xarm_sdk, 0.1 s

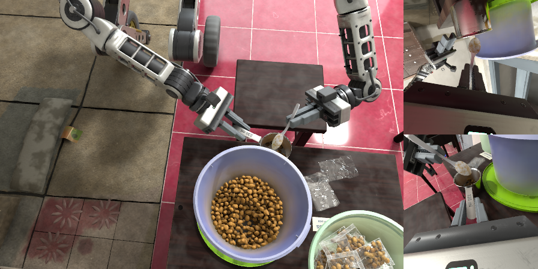R 464 309 408, 34 82 -47, 92 -38 0, 20. L 456 424 476, 51 -86 -1, 77 45 46, 7. Camera 833 256 1176, -42 -6 -91, -10 99 -2
right.set_servo_cartesian([464.2, 308.8, 407.5, 179.6, -62.0, 68.0])
right.set_gripper_position(151)
left.set_servo_cartesian([455.7, 424.1, 475.9, 91.3, 62.9, 32.1])
left.set_gripper_position(54)

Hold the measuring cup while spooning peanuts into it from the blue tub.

right.set_servo_cartesian([464.2, 308.8, 407.3, 179.5, -61.9, 68.0])
right.set_gripper_position(80)
left.set_servo_cartesian([455.5, 424.4, 475.7, 91.5, 62.8, 32.2])
left.set_gripper_position(0)
